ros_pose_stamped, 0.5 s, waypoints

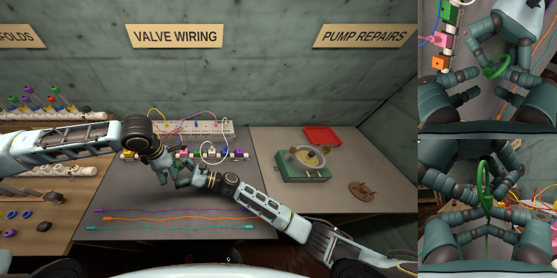R 389 139 121, 21 97 13, 98 -21 0, 3, tips 19 -9 106, 19 10 106, -19 5 111, -19 -5 110. L 382 136 137, 11 -14 -98, -94 -33 -6, 22, tips 18 19 109, 19 -19 109, -19 -19 109, -19 19 109. Base. Head 0 49. Camera 131 1 590, 66 0 -75, 0 -100 0
right_pose: {position: {x: 0.3892, y: 0.1392, z: 0.1207}, orientation: {x: -0.511, y: -0.415, z: -0.586, w: 0.472}}
right_gripper: {position: 0.0031}
right_thumb: {thumb_x: 0.0186, thumb_y: -0.0094, thumb_z: 0.1061}
right_index: {index_x: 0.0186, index_y: 0.0099, index_z: 0.1061}
right_middle: {middle_x: -0.0186, middle_y: 0.0051, middle_z: 0.1108}
right_ring: {ring_x: -0.0186, ring_y: -0.0046, ring_z: 0.1100}
left_pose: {position: {x: 0.3816, y: 0.1361, z: 0.1366}, orientation: {x: 0.810, y: -0.580, z: 0.086, w: 0.024}}
left_gripper: {position: 0.0221}
left_thumb: {thumb_x: 0.0185, thumb_y: 0.0193, thumb_z: 0.1089}
left_index: {index_x: 0.0186, index_y: -0.0189, index_z: 0.1087}
left_middle: {middle_x: -0.0186, middle_y: -0.0187, middle_z: 0.1090}
left_ring: {ring_x: -0.0186, ring_y: 0.0188, ring_z: 0.1089}
base: {forward: 0.0000, left: 0.0000, turn_left: 0.000}
head: {pan: -0.001, tilt: 0.850}

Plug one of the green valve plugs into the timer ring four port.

right_pose: {position: {x: 0.3891, y: 0.1392, z: 0.1205}, orientation: {x: -0.511, y: -0.415, z: -0.586, w: 0.472}}
right_gripper: {position: 0.0000}
right_thumb: {thumb_x: 0.0185, thumb_y: 0.0048, thumb_z: 0.0938}
right_index: {index_x: 0.0186, index_y: -0.0109, index_z: 0.0840}
right_middle: {middle_x: -0.0186, middle_y: -0.0200, middle_z: 0.0777}
right_ring: {ring_x: -0.0186, ring_y: 0.0203, ring_z: 0.0781}
left_gripper: {position: 0.0044}
left_thumb: {thumb_x: 0.0185, thumb_y: 0.0097, thumb_z: 0.1089}
left_index: {index_x: 0.0186, index_y: -0.0098, index_z: 0.1087}
left_middle: {middle_x: -0.0186, middle_y: -0.0095, middle_z: 0.1090}
left_ring: {ring_x: -0.0186, ring_y: 0.0096, ring_z: 0.1089}
base: {forward: 0.0000, left: 0.0002, turn_left: 0.000}
